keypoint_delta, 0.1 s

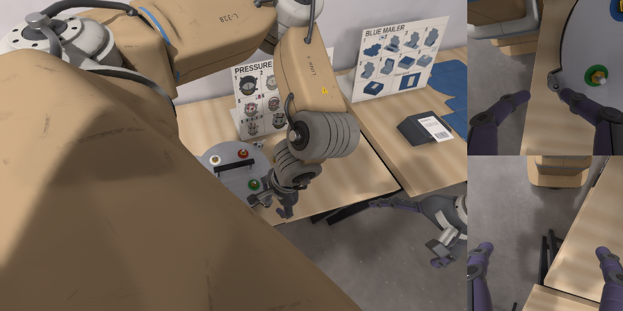R 367 459 76, 0 100 0, -57 0 82, 126, tips 0 -74 146, 0 74 147. L 108 540 165, 0 100 0, -48 0 88, 37, tips 0 27 146, 0 -26 146. Base. Head 55 60. Camera 737, 0 87 50, 100 0 0

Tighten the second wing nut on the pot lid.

R500500500500499500500500500 L494499514489501481511501519t500496499i500507499 B500500500
